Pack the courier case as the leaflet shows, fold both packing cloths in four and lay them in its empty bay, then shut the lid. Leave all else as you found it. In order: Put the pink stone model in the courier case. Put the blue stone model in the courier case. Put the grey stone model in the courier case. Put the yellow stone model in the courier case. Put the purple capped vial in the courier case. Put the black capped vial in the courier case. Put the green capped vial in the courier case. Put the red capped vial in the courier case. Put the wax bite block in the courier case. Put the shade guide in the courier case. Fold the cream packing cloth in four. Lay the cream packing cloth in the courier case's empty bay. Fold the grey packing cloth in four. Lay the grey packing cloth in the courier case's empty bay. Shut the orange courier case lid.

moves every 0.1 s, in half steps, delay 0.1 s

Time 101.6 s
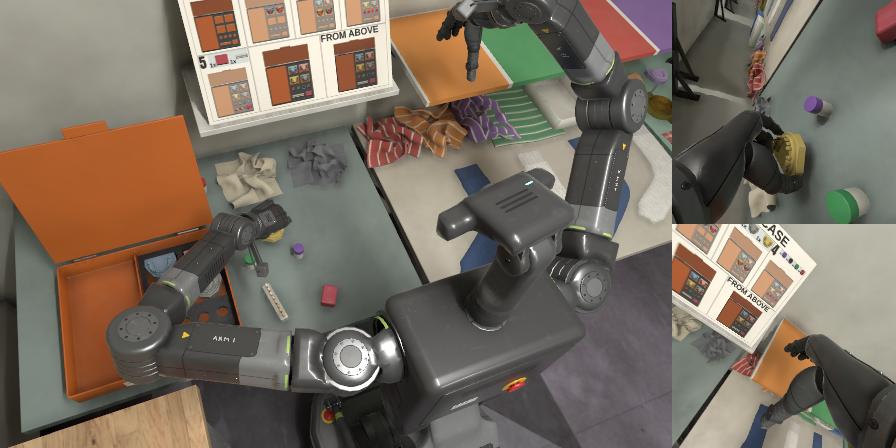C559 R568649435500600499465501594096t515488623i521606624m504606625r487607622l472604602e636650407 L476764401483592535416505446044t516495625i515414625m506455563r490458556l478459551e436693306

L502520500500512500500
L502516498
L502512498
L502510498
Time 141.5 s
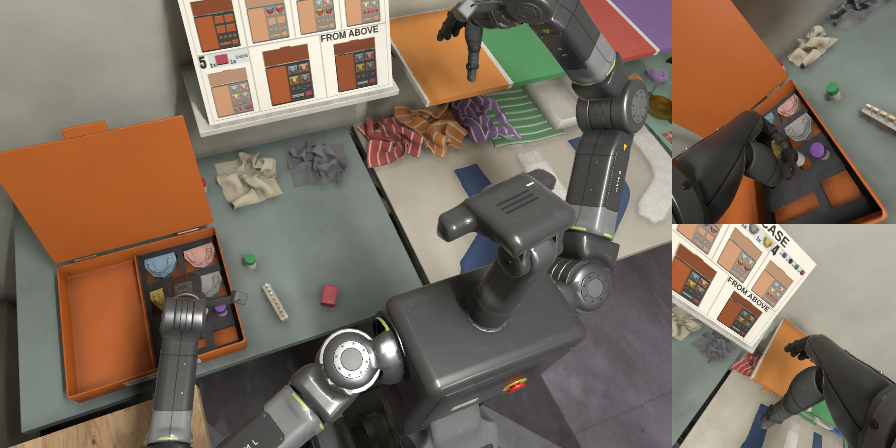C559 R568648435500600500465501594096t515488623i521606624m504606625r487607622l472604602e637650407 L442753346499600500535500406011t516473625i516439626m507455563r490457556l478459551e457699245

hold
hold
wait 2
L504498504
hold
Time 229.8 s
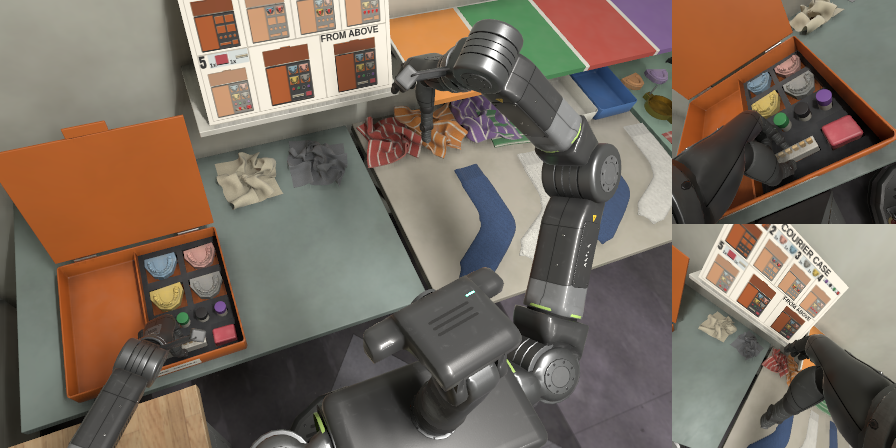C559 R543648397500600499465501594096t515488623i521606624m504606625r487607622l472604602e612650369 L433766327520598495538487408010t515472624i515439626m507455563r490457556l478459551e417696232

Lt500502500i500498500
Lt500504500i499494499m500502503r500500503l500500502
Lt500502500m500501503r500501503l500501503
Lt500499500m499501507r500502507l501502506
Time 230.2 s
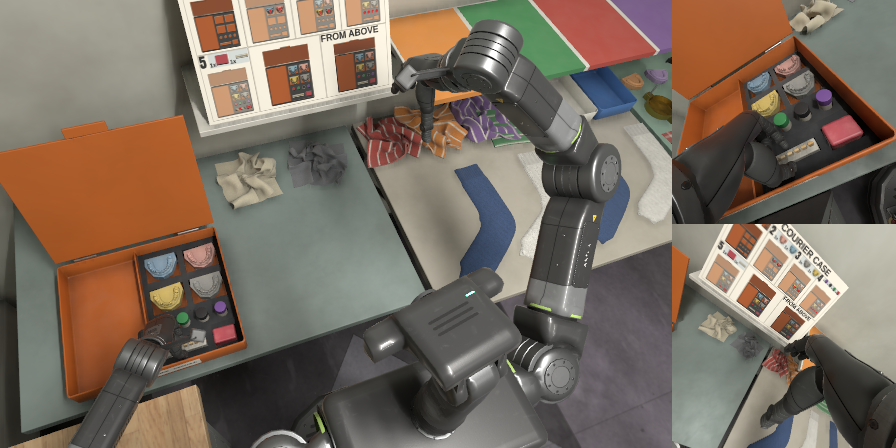C559 R543648397500600499465501594096t515488623i521606624m504606625r487607622l472604602e612650369 L433766327520598495538487408014t515475624i515435625m507456564r490457557l478459552e417696232

Lt500498500i500499500r500501504
Ll500500503
Lm500500502r500500502l500500502
Lm500500502l500500502
Lm500500502l500501502
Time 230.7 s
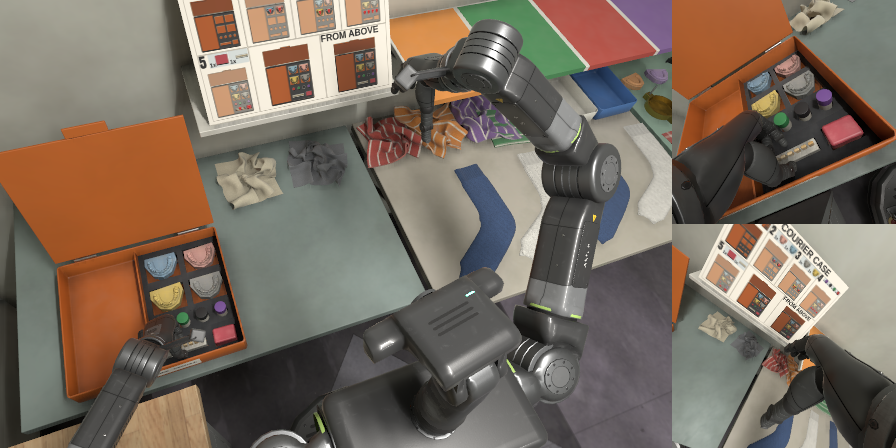C559 R543648397500600500465501594096t515488623i521606624m504606625r487607622l472604602e612650369 L433766327520598495538487408014t515473624i515432625m506457570r490459563l479460558e417696232

Lm500500502r500500502
R498522500500498500500t500505501i500495501m500494500r500495500l500496502e512504501 L502490500m500500502
R492560497500496500500t500511501i500489501m500489500r500489500l500492504e534510498 L504474500m500500502r500500502
R488592499500494500500t500511501i500488501m500488500r500488500l500492504e542522503 L504462500m500500502r500501501
R488600501500494500500t500513500i500488500m500488500r500488500e531536512 L502460500
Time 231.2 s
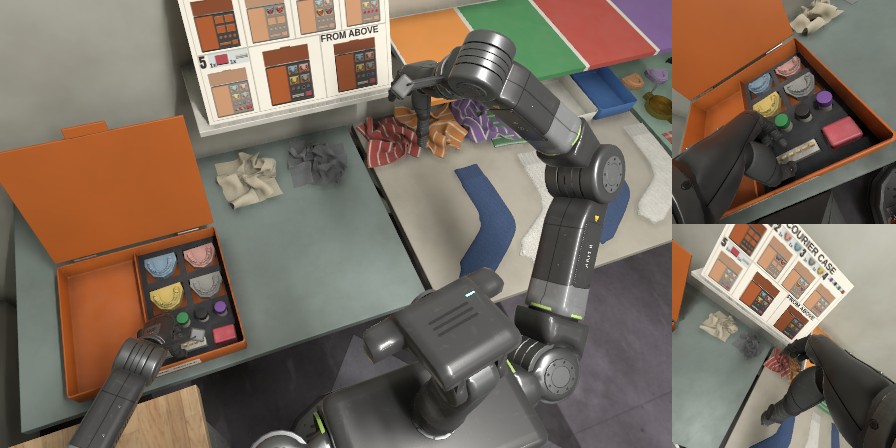C559 R542654397501600500464500593093t515493624i521600625m504601625r488602622l472601604e615651369 L433764327520598495538487408013t515473624i515433625m506457573r490459565l478461559e417696231

R486600503500494500500t500512500i500489500m500488500r500488500l501494503e521544517 L500460500
R484600505498494500500t500512500i500489500m500488500r500488500l501490503e519546517 L502462500
R482596505498494502500t500512500i500489500m500488500r500488500l500489502 L502462502
R480596503500494502500t500507500i500498500m500499500r500495500l500491501 L504460504
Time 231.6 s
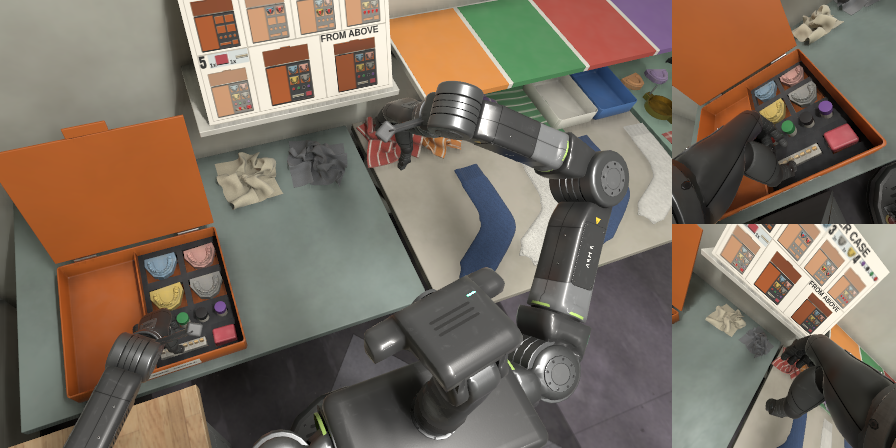C559 R538676397501600500460501592062t515508624i521585626m504586625r488586622l473592608e620660372 L433756327520598495538487408013t515473624i515433625m506457574r490460566l478461559e418696230

R476596502500494500500t501521497i500491499m500496499r500496500l500493500 L509462509500500502500
R470596504t500501500i500497500m500497500r500498500l500497500 L519462519502502506500
R464596506500498500500t500508499i500493499m500495499l500497500 L528470532503504510500
R462596505t499492501i500501500m500498500 L537482545503506514500
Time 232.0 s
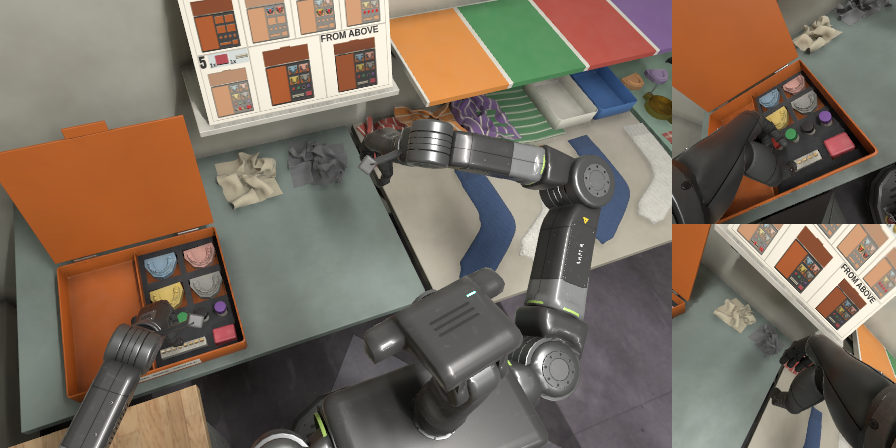C559 R532697398501600499456501590039t516524623i521576625m504579625r488579622l473581609e620669376 L434748329518598495537489408013t515473624i515433625m506457574r490460566l478461559e417695232

R464596504500496502500 L541490549503508514500
R464596502 L543492551505508514500
R464594502 L545494549505506514500e483478575
R462592503502498500500 L547494545505506516500
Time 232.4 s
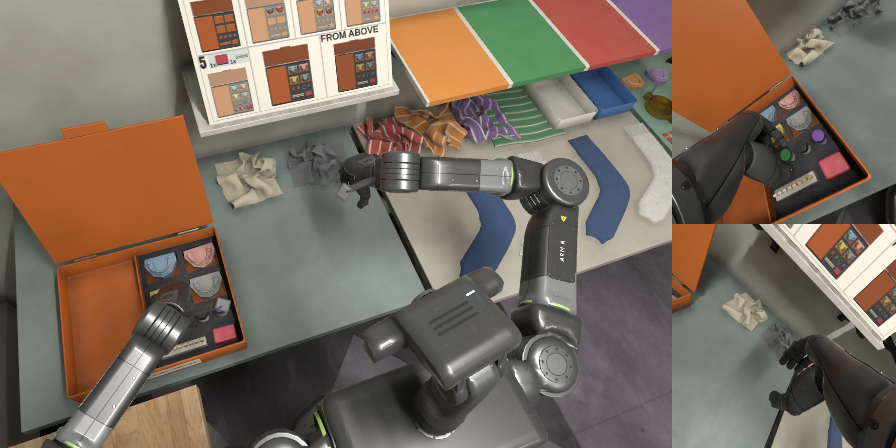C559 R524718398500600499454501589045t515517624i521577625m504577625r488578622l472580609e614678380 L442746339508600497533495406013t515473624i515433625m506457574r490460566l478461559e413692245

R460590505 L547494543505504512500
R457584509500498500500 L549500541502500506500
R455576517500498500500 L549502541500496502500
R452564523 L549504539500496500500
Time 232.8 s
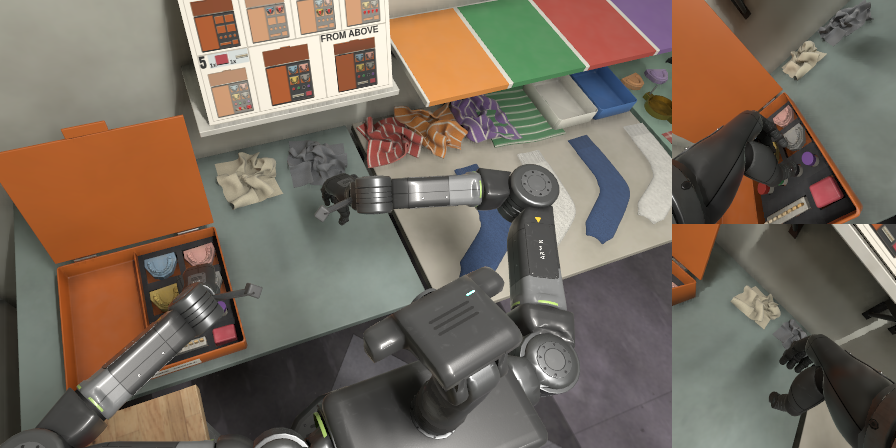C559 R515737400501600499453501588046t514516624i521577625m504578625r488578622l472580609e605688382 L451745349500600500531500405013t515473624i515433625m506457574r490460566l478461559e411688262

R454554523 L550504535502496500500
R452550523 L552506534500496500500e513488575
R465538518 L540504525500496500500e514490561
R484516507e482508499 L521500513e508494531
